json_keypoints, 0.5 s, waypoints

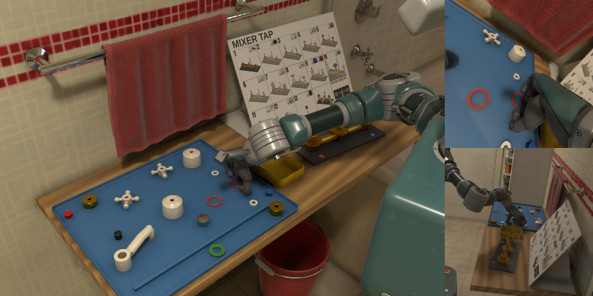R 507 -218 0, 0 0 -100, 88 -47 0, 29, tips 16 16 107, 16 77 107, 6 44 74, -10 40 66, -21 39 60. Base. Camera 49 486 698, 48 -67 -57, -81 -58 1
{"arm": {"points": [506.9, -217.8, 120.4, 485.4, -206.2, 0.4, 528.6, -229.2, 0.4], "thumb": [16.1, 16.4, 107.0], "index": [16.1, 77.3, 107.2], "middle": [6.3, 43.6, 74.0], "ring": [-9.6, 40.0, 65.6], "little": [-21.4, 38.9, 59.6]}, "base": [0.0, 0.0, 0.000]}

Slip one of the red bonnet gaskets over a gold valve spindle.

{"arm": {"points": [506.4, -218.1, 118.6, 488.7, -208.5, -1.4, 524.4, -227.5, -1.4], "thumb": [16.6, 22.6, 105.9], "index": [16.1, 72.3, 107.2], "middle": [6.3, 43.6, 74.1], "ring": [-9.6, 40.0, 65.3], "little": [-21.2, 38.9, 59.7]}}
